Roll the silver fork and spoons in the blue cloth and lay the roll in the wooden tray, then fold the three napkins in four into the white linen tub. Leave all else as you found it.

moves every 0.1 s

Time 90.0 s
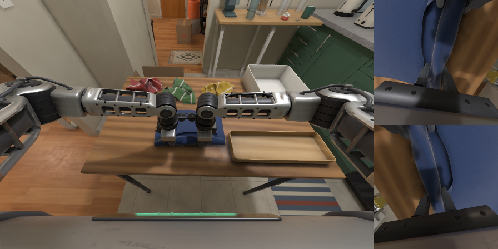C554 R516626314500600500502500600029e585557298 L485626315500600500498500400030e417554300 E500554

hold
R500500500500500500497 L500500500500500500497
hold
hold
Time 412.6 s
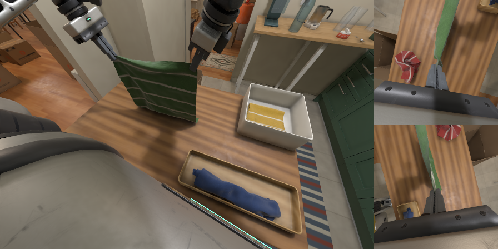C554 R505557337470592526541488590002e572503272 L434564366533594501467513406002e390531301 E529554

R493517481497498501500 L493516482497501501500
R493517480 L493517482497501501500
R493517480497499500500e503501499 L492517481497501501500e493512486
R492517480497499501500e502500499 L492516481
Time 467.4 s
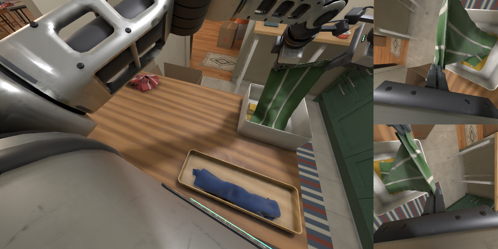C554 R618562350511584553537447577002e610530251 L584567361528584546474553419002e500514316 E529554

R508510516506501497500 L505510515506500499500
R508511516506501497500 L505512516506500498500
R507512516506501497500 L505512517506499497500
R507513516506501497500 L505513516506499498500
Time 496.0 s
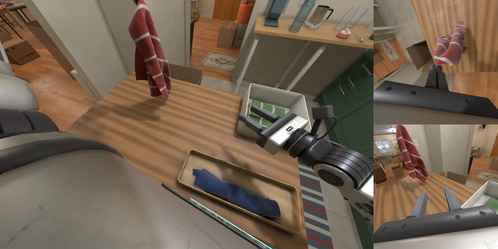C554 R545577313449519584584492553042e611575207 L469525370511593535422530445002e410510317 E529554

R481504497504505505500 L525483477498498497500
R481505497503504505500 L525484476498497497500
R480505497503504504500 L526484475498497497500
R480505498504505504500 L526485475498497497500
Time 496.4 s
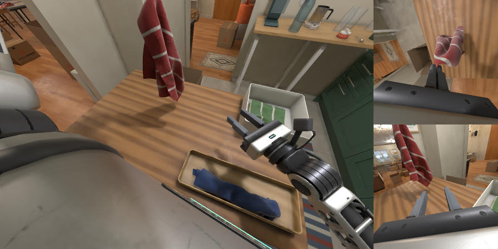C554 R536579312453511588588495548042e598589203 L480518359513594533426531441002e415505319 E529554

R480506498504505505500 L526486475498497497500e513484500
R480506498504504505500 L527487474498498497500
R480505497504504504500 L528488473498498497500
R482505498503504504500 L526489475498498497500
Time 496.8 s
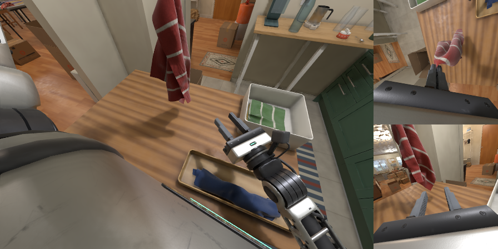C554 R528581311459502591591498541042e581600199 L491512348516594531429533437002e422498319 E529554

R489504499502503503500 L516493485
hold
R499500500 L500500500
hold
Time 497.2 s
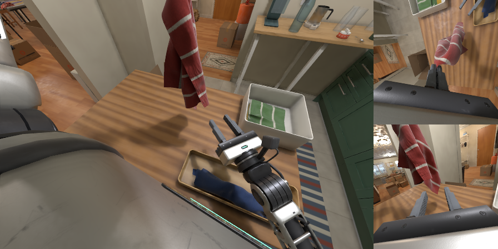C554 R525582311461500592592500539042e575602197 L495511344517594530431533436002e425496319 E529554

hold
hold
hold
L500500500500499500500
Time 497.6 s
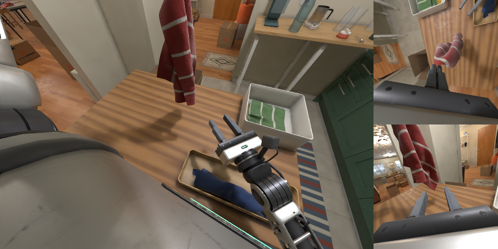C554 R525582311461500592592500539042e575602197 L495511344517594530431533436002e424496319 E529554

L500500500
hold
hold
hold
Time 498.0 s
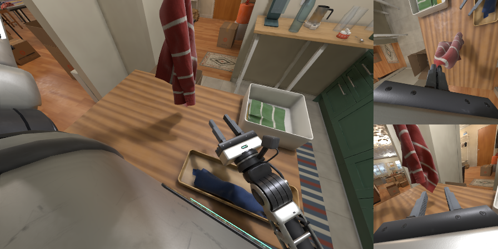C554 R525582311461500592592500539042e575602197 L495511344517594530431533436002e425496319 E529554

hold
hold
hold
hold
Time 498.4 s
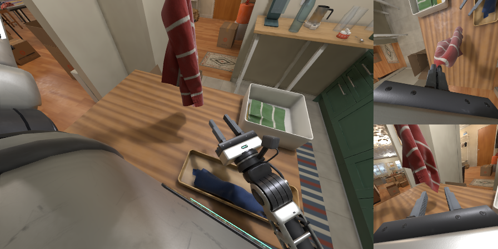C554 R525582311461500592592500539042e575602197 L495511344517594530431533436002e425496319 E529554

hold
hold
hold
hold
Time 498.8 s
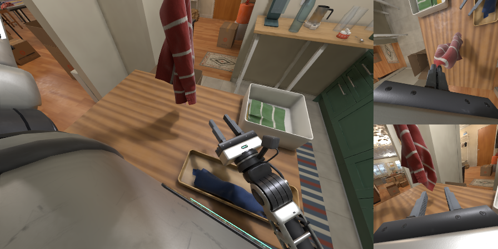C554 R525582311461500592592500539042e575602197 L495511344517594530431533436002e425496319 E529554

hold
hold
hold
hold
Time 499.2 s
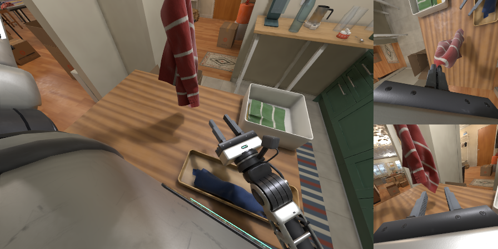C554 R525582311461500592592500539042e575602197 L495511344517594530431533436002e425496319 E529554

hold
hold
hold
hold
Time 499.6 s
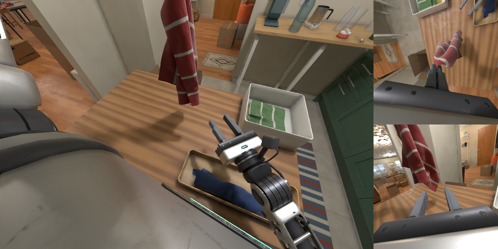C554 R525582311461500592592500539042e575602197 L495511344517594530431533436002e425496319 E529554

hold
hold
hold
hold
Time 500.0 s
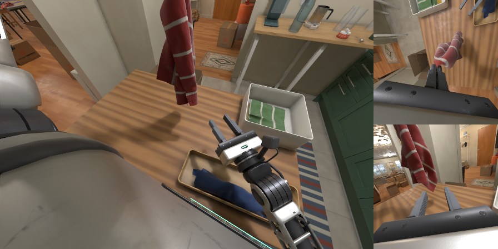C554 R525582311461500592592500539042e575602197 L495511344517594530431533436002e425496319 E529554

hold
hold
hold
hold
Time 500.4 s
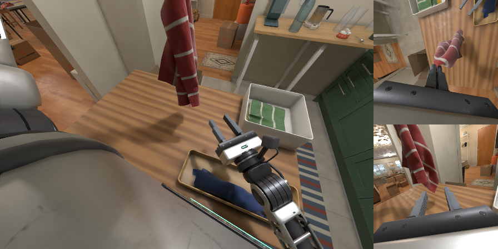C554 R525582311461500592592500539042e575602197 L495511344517594530431533436002e425496319 E529554

hold
hold
hold
hold
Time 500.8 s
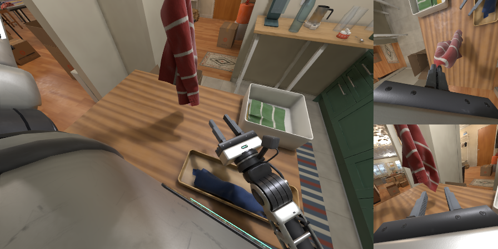C554 R525582311461500592592500539042e575602197 L495511344517594530431533436002e425496319 E529554

hold
hold
hold
hold
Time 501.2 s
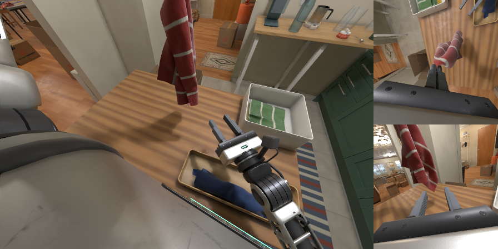C554 R525582311461500592592500539042e575602197 L495511344517594530431533436002e425496319 E529554

hold
hold
hold
hold
